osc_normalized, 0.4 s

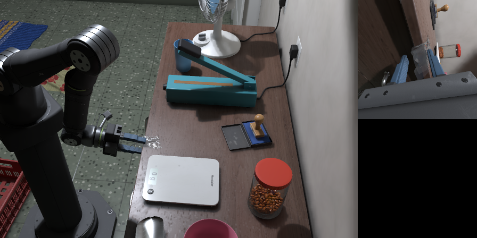R 372 235 802, 67 71 -22, 15 16 98, 44. Camera 1104 -221 1759, -55 46 -70, 64 77 0

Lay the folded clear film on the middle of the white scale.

[-0.009, -0.007, -0.007, 0.097, -0.093, -0.001, 0.41]
